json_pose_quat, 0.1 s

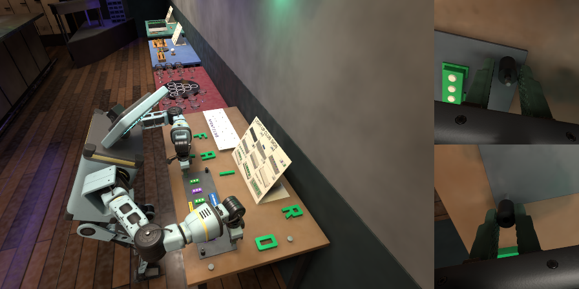R 525 -502 71, 1 0 -100, -1 100 0, 19. L 396 -23 33, -1 0 -100, 0 100 0, 29. Base. Camera 336 -1016 1018, 19 76 -62, 96 -26 -2
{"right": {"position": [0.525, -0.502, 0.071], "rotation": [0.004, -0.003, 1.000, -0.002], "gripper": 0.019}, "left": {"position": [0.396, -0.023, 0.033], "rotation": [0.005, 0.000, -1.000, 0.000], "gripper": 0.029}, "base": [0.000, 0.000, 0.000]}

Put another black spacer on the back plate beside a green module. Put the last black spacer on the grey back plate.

{"right": {"position": [0.525, -0.502, 0.069], "gripper": 0.000}, "left": {"rotation": [0.005, 0.000, -1.000, 0.001]}}
